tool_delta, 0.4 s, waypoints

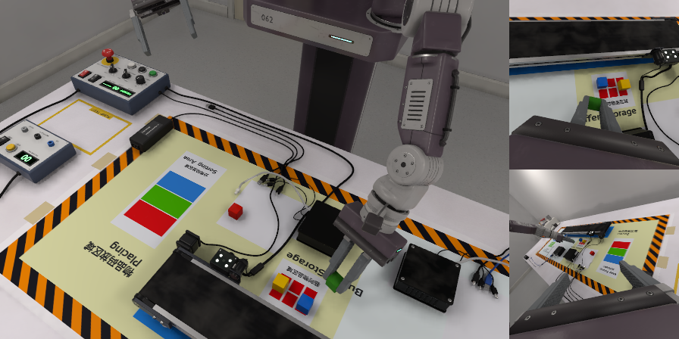R -201 441 845, 32 53 -78, -94 29 -19, 110. L 162 651 333, -37 88 -30, -62 0 78, 24. Camera 1456, 1 73 69, 100 -1 0

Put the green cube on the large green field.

R500500500 L552641510495494515476
